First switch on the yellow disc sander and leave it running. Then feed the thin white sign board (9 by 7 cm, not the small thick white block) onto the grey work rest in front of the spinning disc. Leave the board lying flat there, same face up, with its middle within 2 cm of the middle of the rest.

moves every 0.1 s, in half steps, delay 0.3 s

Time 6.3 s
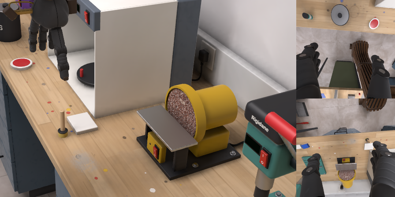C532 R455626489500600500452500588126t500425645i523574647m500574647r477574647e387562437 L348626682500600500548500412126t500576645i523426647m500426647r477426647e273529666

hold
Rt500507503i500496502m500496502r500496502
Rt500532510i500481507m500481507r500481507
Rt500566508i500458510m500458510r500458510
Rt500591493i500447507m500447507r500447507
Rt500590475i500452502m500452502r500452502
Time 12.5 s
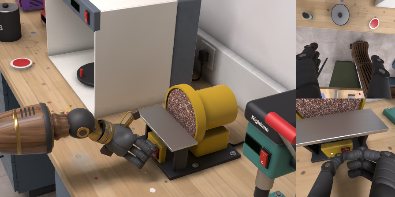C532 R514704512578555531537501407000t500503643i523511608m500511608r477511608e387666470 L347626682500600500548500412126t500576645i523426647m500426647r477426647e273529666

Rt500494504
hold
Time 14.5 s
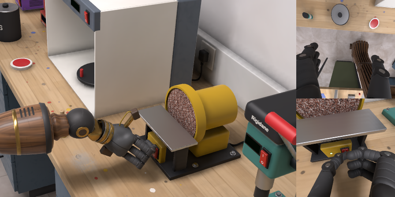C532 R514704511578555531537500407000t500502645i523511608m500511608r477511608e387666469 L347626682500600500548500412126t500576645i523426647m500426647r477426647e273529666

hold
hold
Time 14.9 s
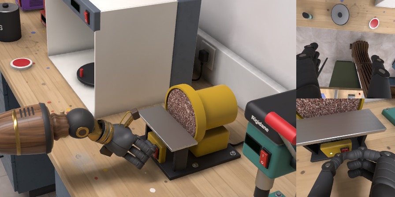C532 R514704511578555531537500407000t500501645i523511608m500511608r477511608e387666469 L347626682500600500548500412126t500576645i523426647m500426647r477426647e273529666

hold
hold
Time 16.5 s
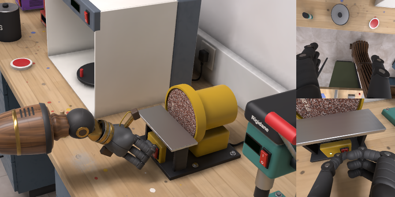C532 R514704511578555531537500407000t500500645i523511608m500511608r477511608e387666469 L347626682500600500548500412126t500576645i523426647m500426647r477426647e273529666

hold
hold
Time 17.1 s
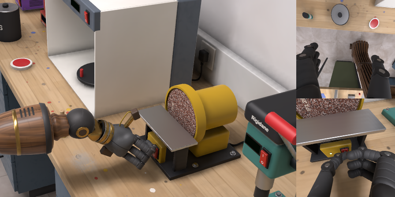C532 R514704511578555531537500407000t500500645i523511608m500511608r477511608e387666469 L347626682500600500548500412126t500576645i523426647m500426647r477426647e273529666

R419478519486496522500t500506497
R419476534481494527500t500511495 L495498498
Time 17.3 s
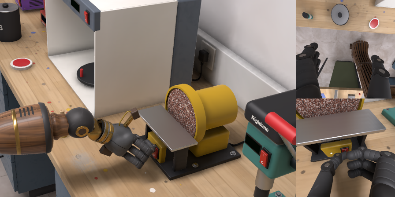C532 R512703512577556530537499407001t500493649i523511608m500511608r477511608e385665466 L348626682500600500548500412126t500576645i523426647m500426647r477426647e273529666

R432480555482494531500t500511495
R438486571481494533500
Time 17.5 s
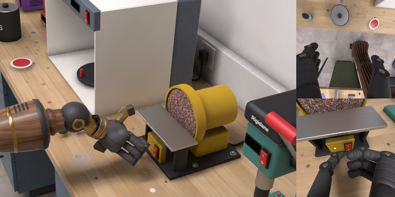C532 R504702513572563529538498408005t500488650i523511608m500511608r477511608e382665462 L348626682500600500548500412126t500576645i523426647m500426647r477426647e273529666

R438492575479494532500
R434494578481494529500
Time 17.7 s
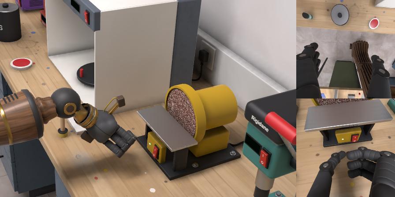C532 R497700516567569526540496408000t500493648i523511608m500511608r477511608e382665463 L348626682500600500548500412126t500576645i523426647m500426647r477426647e273529666

R432496579483494528500
R434500578485496524500
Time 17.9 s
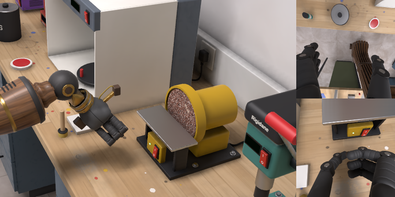C532 R488698525555581521543494410000t500499645i523511608m500511608r477511608e384670474 L348626682500600500548500412126t500576645i523426647m500426647r477426647e273529666

R442502577487496518500 L498498499
R456504559492498514500
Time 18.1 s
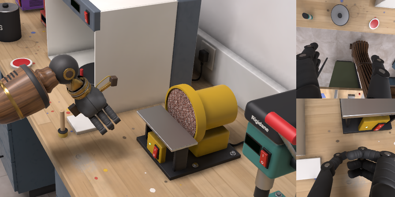C532 R481698534546587516546493411000t500500645i523511608m500511608r477511608e384674486 L348626682500600500548500412126t500576645i523426647m500426647r477426647e273529666

R471504540494500508500
R487502520
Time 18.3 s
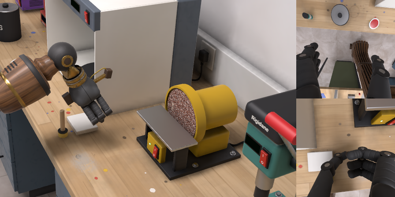C532 R475698540540591513547492412000t500500645i523511608m500511608r477511608e383676492 L348626682500600500548500412126t500576645i523426647m500426647r477426647e273529666

R496500505499500502500
hold
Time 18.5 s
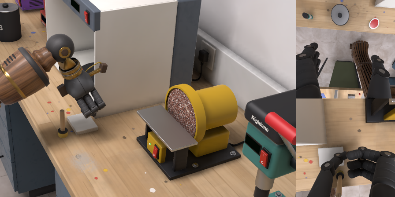C532 R469699548534593510549491413000t500500645i523511608m500511608r477511608e381678504 L348626683500600500548500412126t500576645i523426647m500426647r477426647e273529666

hold
hold
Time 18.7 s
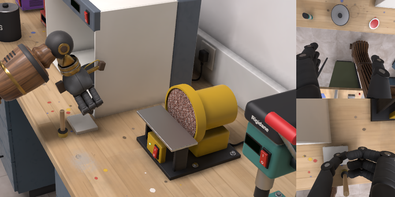C532 R468699550534594509549491413000t500500645i523511608m500511608r477511608e380678506 L348626682500600500548500412126t500576645i523426647m500426647r477426647e273529666

Rt500498501i500501503m500501503r500501503
Rt500481506i500508519m500508519r500508519
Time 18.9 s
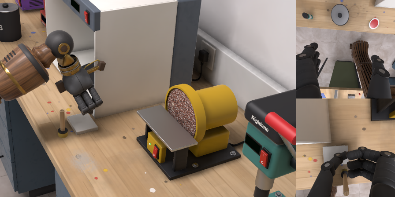C532 R468699550533594509549491413000t500500645i523511608m500511608r477511608e380678506 L348626682500600500548500412126t500576645i523426647m500426647r477426647e273529666

Rt500460508i500531536m500531536r500531536
Rt500437501i500553533m500553533r500553533
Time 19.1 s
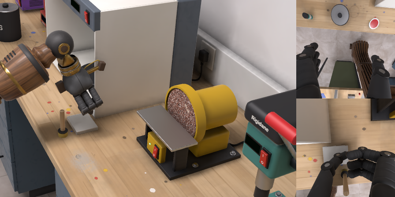C532 R468699550533594509549491413000t500500645i523511608m500511609r477511608e380678506 L348626682500600500548500412126t500576645i523426647m500426647r477426647e273529666

Rt500441495i500549518m500549518r500549518
Rt500459492
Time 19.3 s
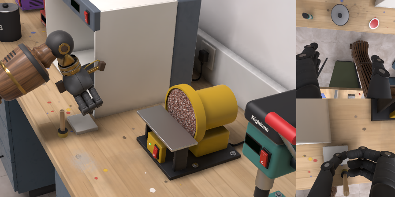C532 R468699550533594509549491413007t500491649i523515621m500515621r477515621e380678506 L348626682500600500548500412126t500576645i523426647m500426647r477426647e273529666

Rt500478493m500511499
Ri500507499m500507499r500507499
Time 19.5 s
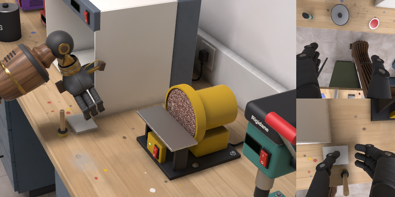C532 R468699550533594509549491413078t500456653i523551647m500551648r477551647e380678506 L348626682500600500548500412126t500576645i523426647m500426647r477426647e273529666

Rm500505499
Rm500503499
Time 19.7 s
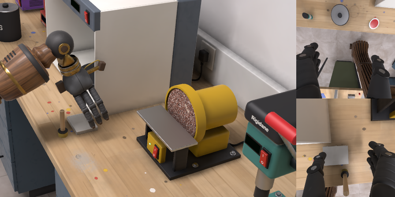C532 R468699550533594509549491413116t500434649i523567648m500567648r477567648e380678506 L348626682500600500548500412126t500576645i523426647m500426647r477426647e273529666

hold
hold
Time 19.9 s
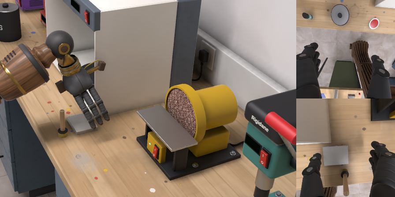C532 R468699550533594509549491413126t500426646i523571647m500571647r477571647e380678506 L348626682500600500548500412126t500576645i523426647m500426647r477426647e273529666

hold
hold
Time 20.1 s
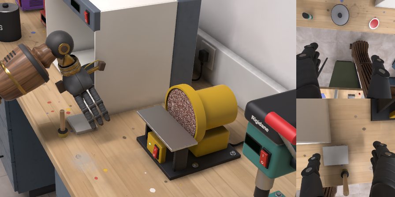C532 R468699550533594509549491413126t500425645i523574647m500574647r477574647e380678506 L348626682500600500548500412126t500576645i523426647m500426647r477426647e273529666

hold
hold
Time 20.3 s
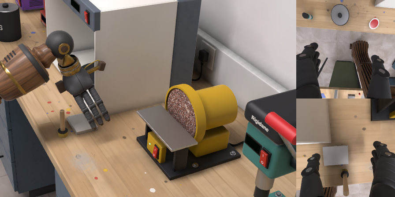C532 R468699550533594509549491413126t500424645i523574647m500574647r477574647e380678506 L348626682500600500548500412126t500576645i523426647m500426647r477426647e273529666

hold
hold
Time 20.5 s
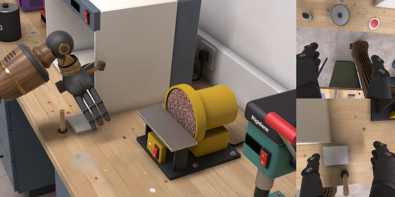C532 R468699550533594509549491413126t500424645i523574647m500574647r477574647e380678506 L348626682500600500548500412126t500576645i523426647m500426647r477426647e273529666

hold
hold
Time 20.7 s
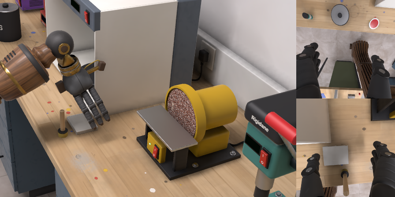C532 R468699550533594509549491413126t500424645i523574647m500574647r477574647e380678506 L348626682500600500548500412126t500576645i523426647m500426647r477426647e273529666

hold
hold
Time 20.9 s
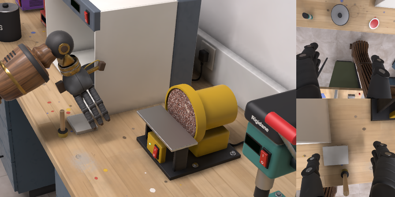C532 R468699550533594509549491413126t500424645i523574647m500574647r477574647e380678506 L348626682500600500548500412126t500576645i523426647m500426647r477426647e273529666

hold
hold
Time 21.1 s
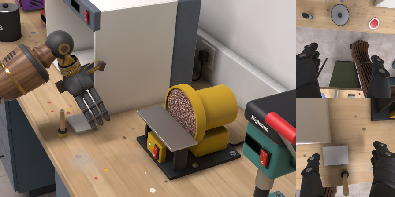C532 R468699550533594509549491413126t500424645i523574647m500574647r477574647e380678506 L348626682500600500548500412126t500576645i523426647m500426647r477426647e273529666

hold
hold
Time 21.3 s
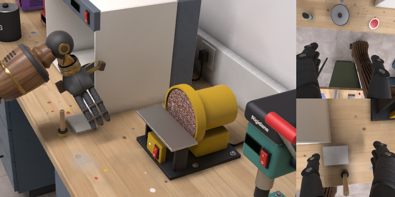C532 R468699550533594509549491413126t500424645i523574647m500574647r477574647e380678506 L348626682500600500548500412126t500576645i523426647m500426647r477426647e273529666

hold
hold
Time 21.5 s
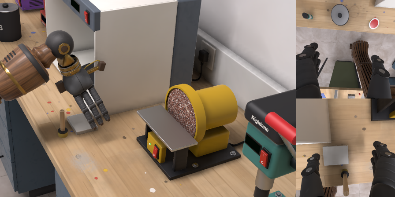C532 R468699550533594509549491413126t500424645i523574647m500574647r477574647e380678506 L348626682500600500548500412126t500576645i523426647m500426647r477426647e273529666

hold
hold
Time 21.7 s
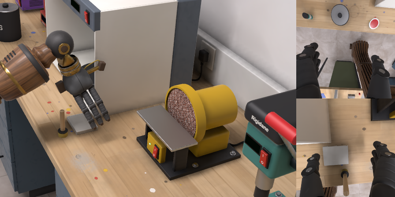C532 R468699550533594509549491413126t500424645i523574647m500574647r477574647e380678506 L348626682500600500548500412126t500576645i523426647m500426647r477426647e273529666

hold
hold
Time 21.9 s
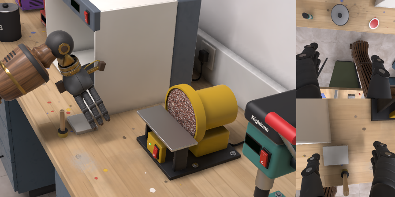C532 R468699550533594509549491413126t500424645i523574647m500574647r477574647e380678506 L348626682500600500548500412126t500576645i523426647m500426647r477426647e273529666

hold
hold
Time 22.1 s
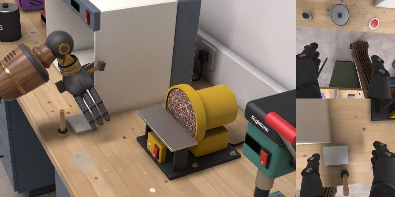C532 R468699550533594509549491413126t500424645i523574647m500574647r477574647e380678506 L348626682500600500548500412126t500576645i523426647m500426647r477426647e273529666

hold
hold
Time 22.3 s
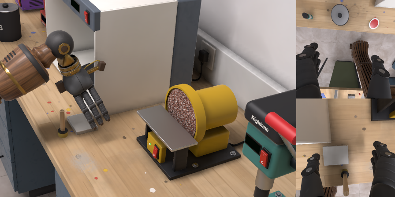C532 R468699550533594509549491413126t500424645i523574647m500574647r477574647e380678506 L348626682500600500548500412126t500576645i523426647m500426647r477426647e273529666

hold
hold
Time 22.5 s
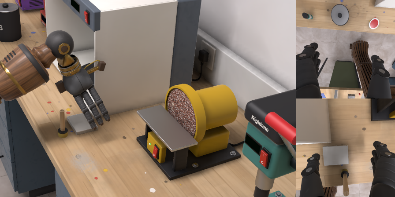C532 R468699550533594509549491413126t500424645i523574647m500574647r477574647e380678506 L348626682500600500548500412126t500576645i523426647m500426647r477426647e273529666

hold
hold
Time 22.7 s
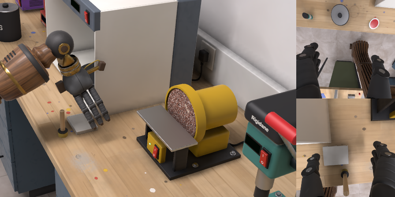C532 R468699550533594509549491413126t500424645i523574647m500574647r477574647e380678506 L348626682500600500548500412126t500576645i523426647m500426647r477426647e273529666

hold
R497506503t500505500i500496500m500496500r500496500
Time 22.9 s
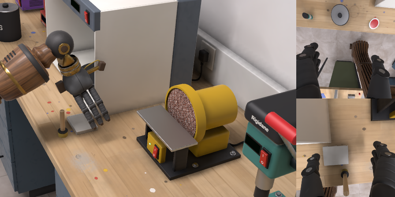C532 R468699550533594509549491413126t500424645i523574647m500574647r477574647e380678506 L348626682500600500548500412126t500576645i523426647m500426647r477426647e273529666

R492516507i500495500m500495500r500495500
R490526513502502501500t500505500i500496500m500495500r500496500
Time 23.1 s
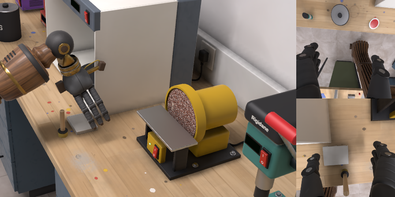C532 R468699550533594509549491413126t500424645i523574647m500574647r477574647e380678506 L348626682500600500548500412126t500576645i523426647m500426647r477426647e273529666

R489530515t500504500i500496500m500496500r500496500
R492530514500502500500t500504500i500496500m500496500r500496500
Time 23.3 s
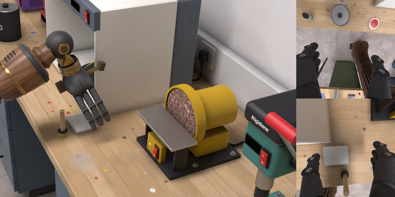C532 R468700551533594509549491413126t500427645i523571647m500571647r477571647e379679506 L348626682500600500548500412126t500576645i523426647m500426647r477426647e273529666

R493526510i500496500m500497500r500496500
R493524506t500499500i500501500m500500499r500501500
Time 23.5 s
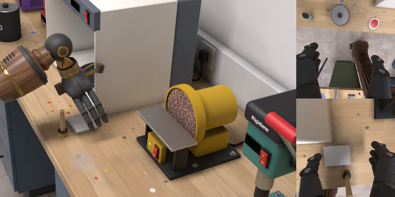C532 R467704552533594509548492413121t500430645i523569647m500568647r477569647e377680508 L348626682500600500548500412126t500576645i523426647m500426647r477426647e273529666

R495524502t500504501i500498500m500498500r500498500
R497520503t500506500i500493500m500493500r500493500
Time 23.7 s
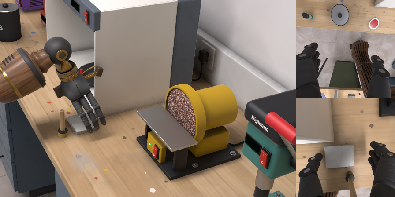C532 R466707554533594509548492412116t500432645i523566647m500565647r477566647e376680509 L348626682500600500548500412126t500576645i523426647m500426647r477426647e273529666

R497516501t500511500i500489500m500488500r500489500
Rt500510499i500490499m500488500r500490499
